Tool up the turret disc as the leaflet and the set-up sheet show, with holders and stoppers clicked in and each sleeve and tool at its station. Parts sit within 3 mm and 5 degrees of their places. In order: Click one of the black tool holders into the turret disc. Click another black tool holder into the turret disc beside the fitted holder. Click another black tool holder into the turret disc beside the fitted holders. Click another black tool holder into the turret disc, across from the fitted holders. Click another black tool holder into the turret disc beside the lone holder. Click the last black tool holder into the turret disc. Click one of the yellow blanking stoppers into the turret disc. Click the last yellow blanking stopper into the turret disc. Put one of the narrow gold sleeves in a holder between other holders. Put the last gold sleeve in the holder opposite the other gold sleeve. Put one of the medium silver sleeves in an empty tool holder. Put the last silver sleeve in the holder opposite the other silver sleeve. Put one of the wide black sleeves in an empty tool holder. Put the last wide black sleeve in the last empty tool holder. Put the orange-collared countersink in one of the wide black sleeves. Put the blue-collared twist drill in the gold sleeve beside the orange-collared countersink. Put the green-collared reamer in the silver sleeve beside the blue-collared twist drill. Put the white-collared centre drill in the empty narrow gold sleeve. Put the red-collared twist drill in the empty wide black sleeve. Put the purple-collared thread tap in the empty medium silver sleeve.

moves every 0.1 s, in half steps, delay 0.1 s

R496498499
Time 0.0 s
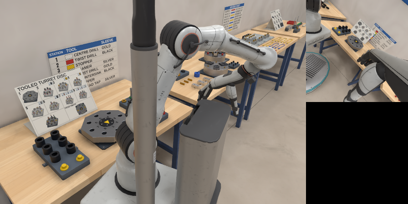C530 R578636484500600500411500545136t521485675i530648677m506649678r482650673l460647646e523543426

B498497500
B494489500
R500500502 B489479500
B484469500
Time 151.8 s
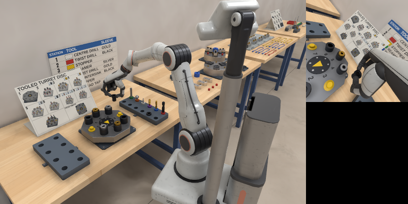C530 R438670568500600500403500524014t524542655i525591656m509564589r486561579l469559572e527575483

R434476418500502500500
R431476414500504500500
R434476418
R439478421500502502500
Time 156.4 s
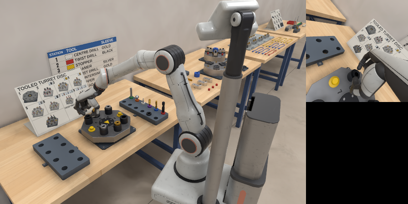C530 R412680534500600500404500528021t524537655i524597656m509563590r486560580l468559573e522574473

R580484530m500500509r500498505l501499504
R595494536t500499500m500499508r500496506l501498507
R598500537m500499507r500497505l501499506
R602504540
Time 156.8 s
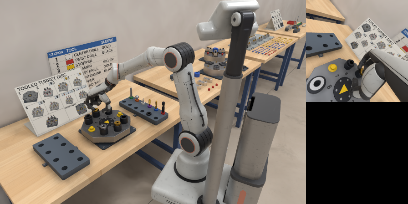C530 R430677541499600500404499528025t524534655i524599656m509562602r486556588l469556580e531571471

R604506540r500500503
R602506540r500501502l501500501
R605506542r500501502
R604504540r500501502
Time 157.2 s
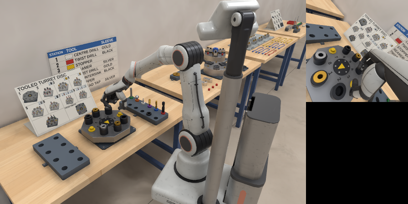C530 R452678551499600500404499528025t524534655i524599656m509562605r486556592l470556584e539569469

R602504540
R602504540r500501501
R602506540
R598508539
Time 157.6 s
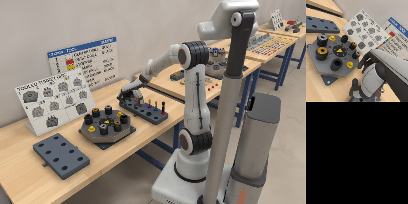C530 R474679560498600500404498528025t524534655i524599656m509562605r486557594l470556584e543569470

R594510538
R578514531
R560518522
R535522513
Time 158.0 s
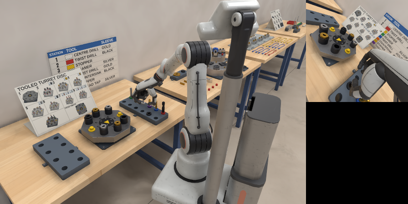C530 R493681567499600500404499528025t524534655i524599656m509562605r486557594l470556584e545570474

R518520507
hold
hold
hold
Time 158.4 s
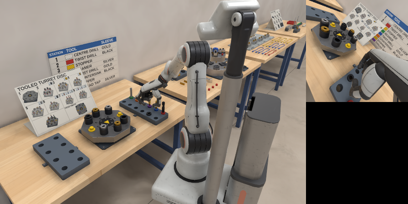C530 R497685569500600500404500528025t524534655i524599656m509562605r486557594l470556584e546570476

R500500498
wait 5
R500498498
hold
R500500498
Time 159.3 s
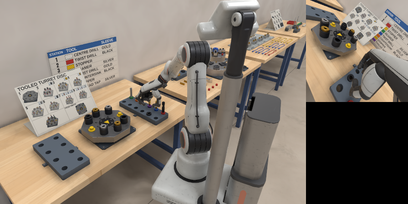C530 R496685569500600500404500528025t524534655i524599656m509562605r486557594l470556584e545570476

R500500498
hold
R500502498
R500516498
R502532498
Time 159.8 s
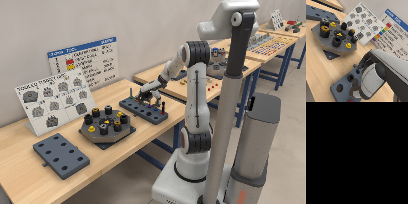C530 R496687568500600500404500528025t524534655i524599656m509562605r486557594l470556584e545570477

R502542498
R500544500
R500544500
R502540498
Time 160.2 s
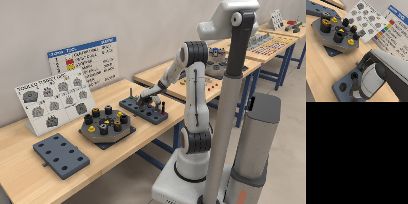C530 R496696569500600500404500528025t524534655i524599656m509562605r486557594l470556584e544572482

R502530498
R502522498
R500510498
hold
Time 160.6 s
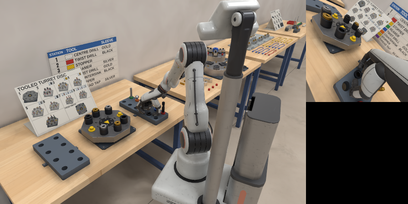C530 R496701569500600500404500529025t524534654i524599655m509562605r486557594l470556584e544573485

Ri500501502
hold
Rt500504500i500499502
R502506498t501509501i501494502
Rt501512500i501490501
Ri501489501
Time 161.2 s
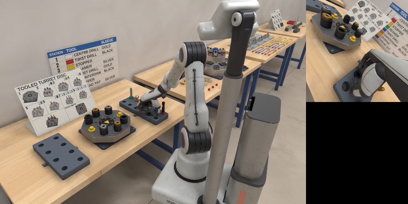C530 R496701569500600500404499529015t524541655i525593655m509562605r486557594l470556584e544573485

Rt500504497i500496498m500500499r500500498l500500499
Rt501513493i502488493m500500495r500500496l500500496
Rt502522489i504480489r500500496l501500496
Rt502521491i503481491m500500495r500500496l501501496
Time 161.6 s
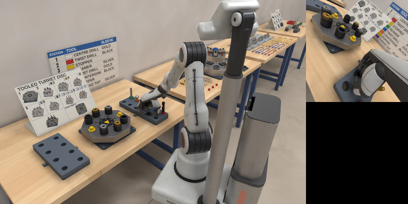C530 R496701569500600500404500529013t524542653i525592654m509562601r486557590l470556581e544573485

R502502498t503525490i504477490m500500496r500500496l501501496
R502496498m500500496r500500496
R500488498m500500496r500501496l500501497
R500474498m500500496r500501496l500501497
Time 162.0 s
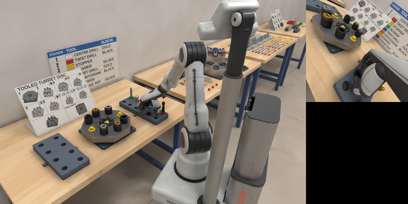C530 R496700568500600500404500528012t525543655i524592656m509562596r486557585l470557577e544573484

R500460498m500500496r499501496l500501497
R500454498i505476488m500500496r499501497l500501497
R497452496500502500500
R487448488500506500500t502524488m500502498r500502498l500501498
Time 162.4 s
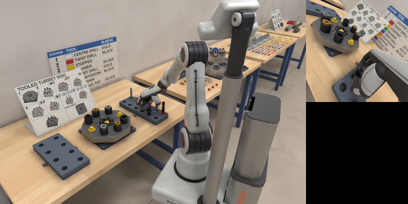C530 R496691568500600500404500529012t525543655i527591656m509562591r486558581l469558573e545571478

R472444475500512500500
R457444460500518498500
R442446449500522498500t503524488m500500499r499502499
R435450440500526500500
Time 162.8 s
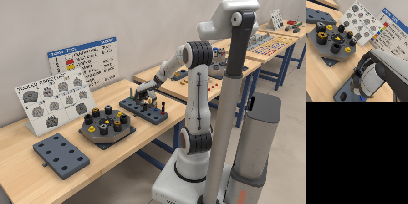C530 R487679560501600500409501541013t524543655i527591656m509564589r486560580l469559572e546567464

R435452440500528500500
R440456445500526502500
R442458449500524502500
R444462448500522502500
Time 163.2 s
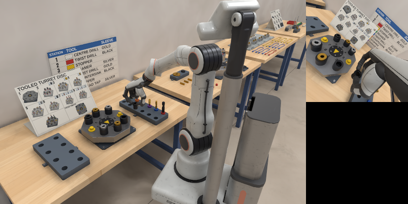C530 R474670548501600500419500559013t524543655i527591656m509564589r485561579l469559572e551566450

R445464450500522500500
R450472455498520500500
R458484464498516502500
R470496474498512502500
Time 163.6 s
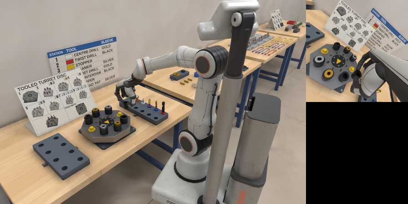C530 R463664538500600500429500570013t524543655i527591656m509564589r485561579l469559572e555567446

R485506485
R494508493500502500500
Rt504524488
R500500498
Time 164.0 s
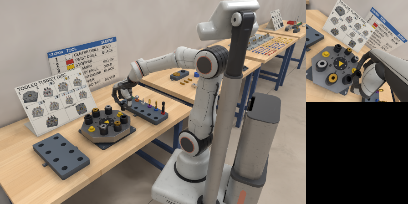C530 R460666536500600500431500572013t524543655i527591656m509564589r485561579l469559572e555567446

hold
hold
R502500502500502500500
hold
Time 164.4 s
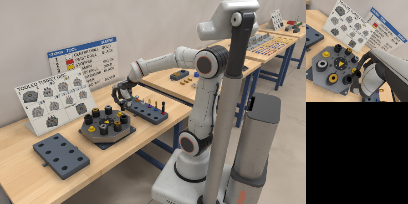C530 R460666536500600500431500573013t525543655i527591656m509564589r485561579l469559572e555567446

R500498500
hold
R502508500
R502524500
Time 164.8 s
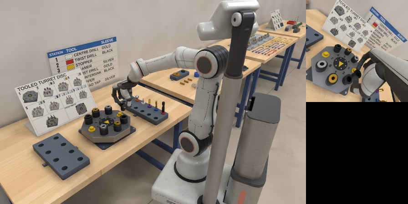C530 R460666536500600500431500573013t525543655i527591656m509564589r485561579l469559572e555567447

R502534500
R502534502
R504530501
R502522500t504524489i502477487
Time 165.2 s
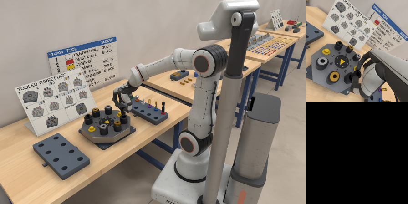C530 R461674536500600500431500573013t525543655i527591656m509564589r485561579l469559572e552567449

R502520500
R502522498
R502518498
R500508500
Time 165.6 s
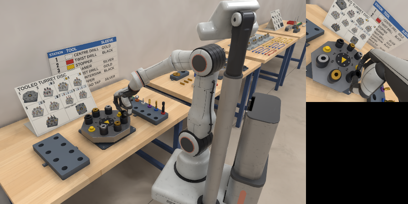C530 R461679536500600500432500573013t528543655i525591656m509564589r485561579l469559572e551566450

hold
hold
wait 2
R502506500
R502516500
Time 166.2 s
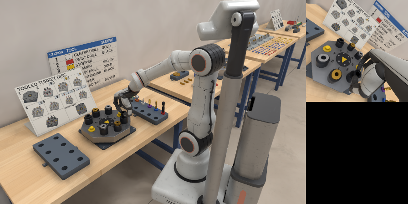C530 R461679536500600500431500573013t528543655i525591656m509564589r485561579l469559572e551566451

R500524500
R500526500
R502518500
hold
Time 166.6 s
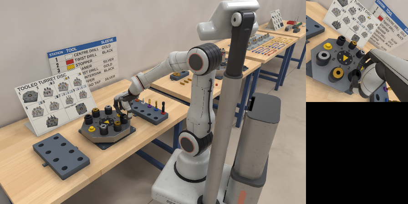C530 R461684536500600500431500573013t528543655i525591656m509564589r485561579l469559572e549566453

Rt500524489
hold
Rt500519492i503482491
Rt500506498i501494498
R502500500t500499500i500501500
Rt500498500
R502498500t500498500i500502500
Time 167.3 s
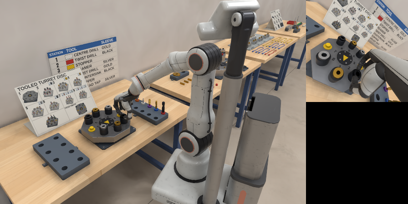C530 R461684536500600500432500573015t528542655i526592656m509564589r485561579l469559572e549567453

R502492500t500497500i500502500
R500484502t499494500i499506500m500499503r500499502l500499502
R503474514500504502500t497494500i498507500m500499508
R508468531498508502500i499504501m500497510r500497508l500499506
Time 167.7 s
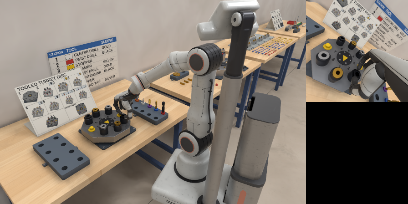C530 R461682537500600500432500573021t527537655i525597656m509563591r485560581l468559573e550566452

R513474554496512503500t497498500i499501501m500499510r500498506l502496506
R516486576497516505500m500500508l502498508
R519496592499520504500r500500503
R523502599499524504500m499501503r500500503l500501504
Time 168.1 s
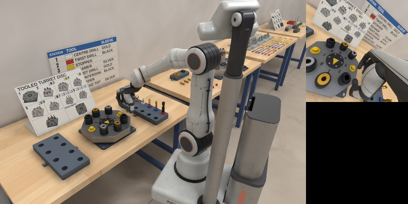C530 R463677550497600498440500580025t524534655i524599657m509561603r486558587l470555581e545567457

R524504605499526506500r500500503l500500503
R523504603499524506500m500500501r500500503
R524504605501524506500r500500503
R523504603501524506500
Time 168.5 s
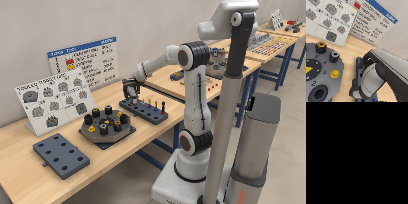C530 R468678573492600496455500589025t524534655i523599657m509562605r486558592l469556585e539569471

R523504603501526506500r500499502
R523504603501526506500
R522506598501524506500
R521506594501522506500
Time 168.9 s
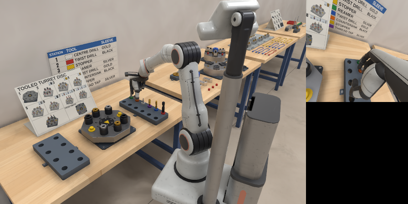C530 R472679596486599496473500596025t524534655i523599657m509562605r486557594l469556585e535574485

R518512576501518504500
R514518556502514502500
R509518533504510501500
R502514512
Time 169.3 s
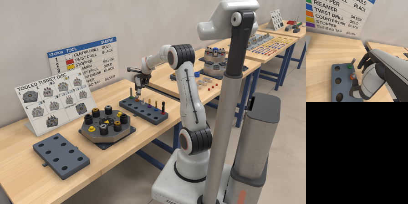C530 R475683611483599496484501599025t524534655i523599657m509562605r486557594l469556585e532580494

R500506502
hold
R500498498
R500498498500500500500
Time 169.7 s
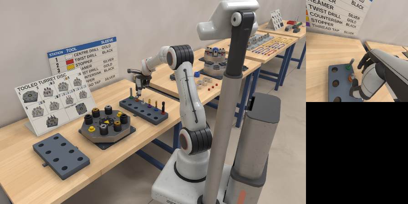C530 R476684612483599498485500599025t524534655i523599657m509562605r486557594l469556585e532580495

hold
R502498498
hold
hold
hold
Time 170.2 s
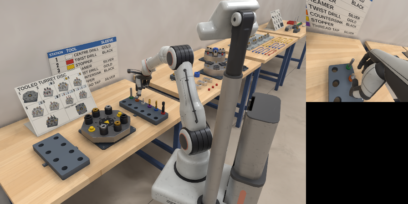C530 R475685612483599497485500599025t524534655i523599657m509562605r486557594l469556585e532580495

hold
R500516498t500503499i500498499
R500534498t500506499i501495499m500500498r500500498l501500498
R502546498t500502500i500498500m499500500r500500499l501500500
R502546498t500504499i500496499m500500498r500501498l501500498
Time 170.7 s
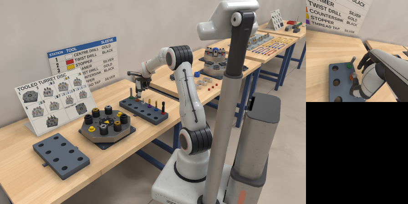C530 R475691612483599497485500599019t524538654i524596656m509562604r486557593l470556584e531582497

R502544498t500499500i500501500m500500501r500500501l500500501
R501542496
R502530498
R502520498t500499501m500500501
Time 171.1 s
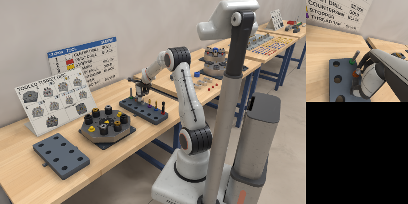C530 R475700612483599497485500599021t524537654i524597656m509562605r486557594l470555585e530584501

R502510498
hold
Rt500499501
Ri499501501
Rt500502501i500499501
Rt500508501i500493501
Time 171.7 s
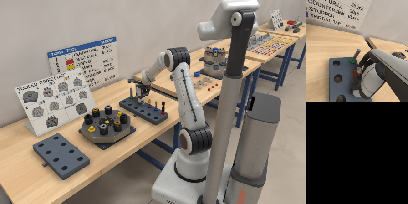C530 R475701612483599498485500599020t524537654i524596656m509562605r486557594l470555585e530584501

Rt500501501i500499501
Rt501509497i502492497m500500498r500501498l501500498
Rt502517493i503484492m500499495r500500496l501500496
Rt503524490i504478489r500500496
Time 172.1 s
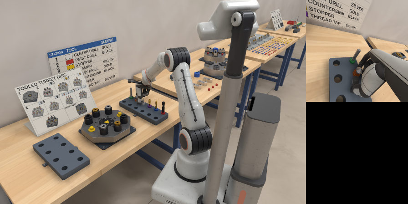C530 R476701612483599497485500599008t525545652i525589654m509561603r486557592l470556583e530584501

Ri503481491m500500495r500500496l501501496
Rt503522491i504479491m500500495r500500496l501501496
R500500498r500501496
R500494498i504478490m500500496r500501496l500501497
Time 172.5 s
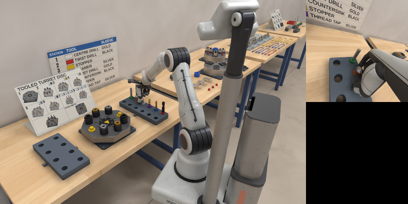C530 R476701612483599497486500599007t525547653i526589655m509561597r486557586l470557578e530584501

R500486498t502521490m500500496r500501496l500501497
R500470498t502520491i503480490m500500496r500501496l500501497
R500456498t502516493i503484492m500500496r499501496l500501497
R500448498t502516492i503483491m500501497r499501497
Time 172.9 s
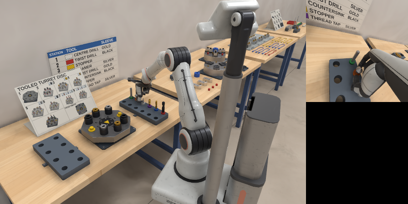C530 R475696612483599497486500599007t524547654i525589655m509561592r486558582l469558574e530583499

R499444496t502518491i503481490m500502498r499502498l500501498
R489438486t502519491i504481490l500501499
R477436470m500502499r500502499
R461440449r500502499
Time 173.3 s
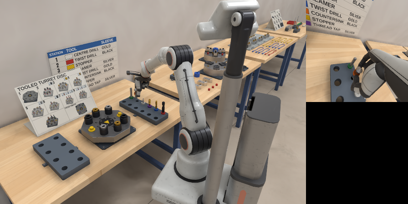C530 R473683609483598498486500599008t524547653i525589655m509563589r486560580l469559572e532579492

R447450433
R438462425
R435472422t503518492
R434480418
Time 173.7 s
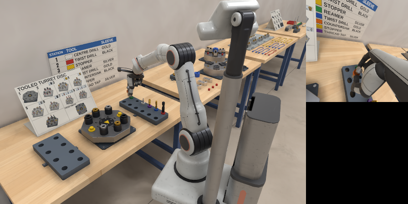C530 R460675593483599498486500599008t524547653i526589655m509564589r486561579l469560572e531574482

R434482418
R432484416
R432484418
R432484418t503517492i503482491
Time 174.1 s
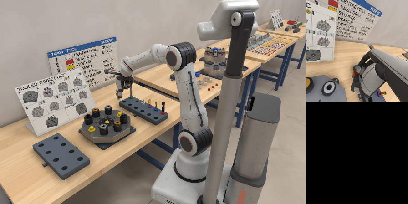C530 R445671576483599498486499599008t524547653i526589655m509564589r486561579l469560572e530572473

R434482418
R434482418
R434484420
R432484418
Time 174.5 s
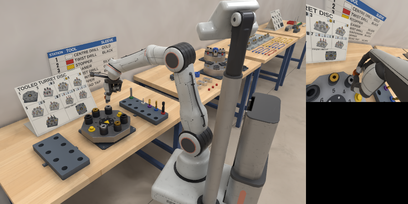C530 R430668558483599498486500599008t525547653i527589656m509564589r486561579l469560572e528571468

R434484418
R437486421
R442490428
R449496439
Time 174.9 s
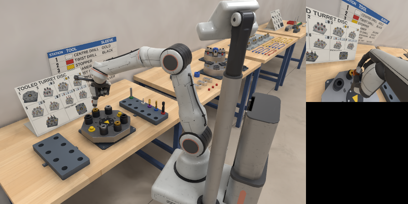C530 R416665541483599498486500599008t525547653i527589656m509564589r486561579l469560572e524571465

R462506453
R480512473
R493514487
hold
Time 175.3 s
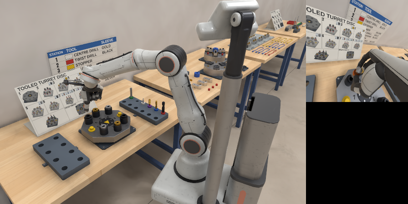C530 R410668533483599497486500599008t525547653i527589656m509564589r486561579l469560572e520572464

R502500500
hold
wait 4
R504496501
hold
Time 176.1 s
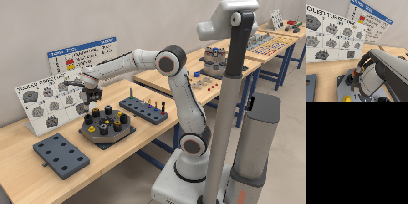C530 R410668533483598497485501599008t525547653i527589656m509564589r486561579l469560572e520572464

hold
hold
R506516499
R510534500
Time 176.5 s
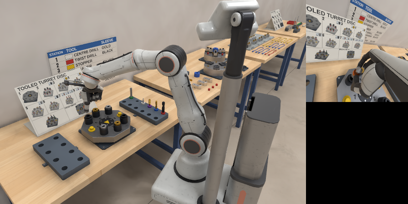C530 R410670533483599497485501599008t525547653i527589656m509564589r486561579l469560572e520573464

R508536500
R504526499
R502512500
hold
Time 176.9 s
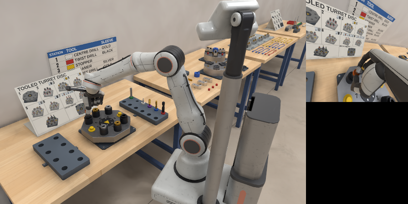C530 R411676534483599497485501599008t525547653i527589656m509564589r486561579l469560572e519573465

hold
R504504499
R502516500
R502526500
